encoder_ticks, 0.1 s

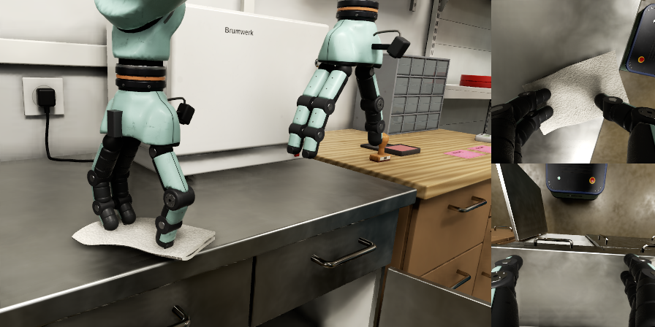R joints -33 37 -4 79 -41 89 -81, 584 5 135, 0 0 -100, 0 100 0, 152, tips 0 -92 177, 15 90 178, -15 90 178. L joints -13 38 -25 80 -25 73 -10, 666 309 28, 1 0 -100, -97 -26 -1, 66, tips 0 45 177, 15 -44 178, -15 -44 178. Torso joints 386. Camera 185 538 247, 74 -63 -24, -63 -77 6
1670,2473,1998,2946,1578,3057,1126,152,0,-92,177,15,90,178,-15,90,178,1895,2484,1758,2954,1763,2878,1937,66,0,45,177,15,-44,178,-15,-44,178,386

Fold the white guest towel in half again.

1670,2473,1998,2945,1578,3058,1126,152,0,-92,177,15,90,178,-15,90,178,1908,2473,1782,2970,1745,2876,1850,66,0,45,177,15,-43,178,-15,-44,179,386
